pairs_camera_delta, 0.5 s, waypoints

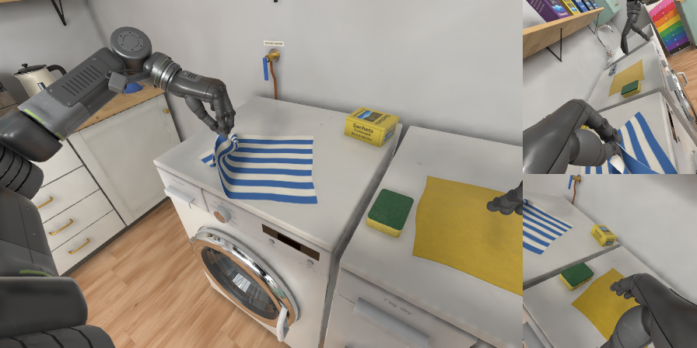R 311 83 299, -5 68 73, 26 -70 67, 96, tips 15 -13 123, 21 106 124, 4 106 126, -13 107 121, -28 101 104. L -82 -95 536, 37 75 55, -91 18 37, 0, tips 14 -40 125, 24 -49 125, 8 -50 127, -10 -43 56, -22 -42 51. Head 36 32. Camera 426, -10 -77 -63

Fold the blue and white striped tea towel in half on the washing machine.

R: position x=+0 y=+0 z=+0 thumb thumb_x=+0 thumb_y=+0 thumb_z=+0 index index_x=+0 index_y=+0 index_z=+0 middle middle_x=+0 middle_y=+0 middle_z=+0 ring ring_x=+0 ring_y=+0 ring_z=+0 little little_x=+0 little_y=+2 little_z=-1 | L: position x=+61 y=+15 z=-18 rotation rx=+4.1 ry=+10.5 rz=+16.9 thumb thumb_x=+2 thumb_y=-21 thumb_z=-8 index index_x=-3 index_y=+9 index_z=-4 middle middle_x=-3 middle_y=+11 middle_z=-7 ring ring_x=+0 ring_y=+0 ring_z=+0 little little_x=+0 little_y=+0 little_z=+0 | head pan=-0.1 tilt=+0.0
